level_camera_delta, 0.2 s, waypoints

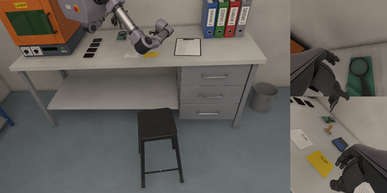R 25 762 1462, 0 100 0, -20 0 98, 38, tips 15 20 124, 23 73 126, 5 74 126, -11 40 66, -27 38 60. L -339 775 1918, 0 100 1, 58 1 -82, 96, tips 15 10 124, 26 -103 125, 5 -103 125, -11 -40 66, -27 -38 59. Base. Camera 1773, -6 67 74, 100 9 0

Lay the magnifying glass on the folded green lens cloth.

R500500500500500500499i500501500m500500500r500501500l500501500 L494485464499504500499t500500500i500500500m500500500r500500500l500500500 B500500500
